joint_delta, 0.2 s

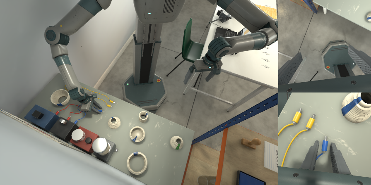R joints 21 62 -56 82 86 -48 -70, 464 -462 17, 9 33 -94, 96 -27 0, 31. L joints 74 41 -82 123 -101 95 -99, 493 168 337, 0 0 -100, 0 -100 0, 128. Torso joints 929. Base. Camera 913 -267 1034, -48 11 -87, 15 99 4

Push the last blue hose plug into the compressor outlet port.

R500500500500502499499469 B500500500
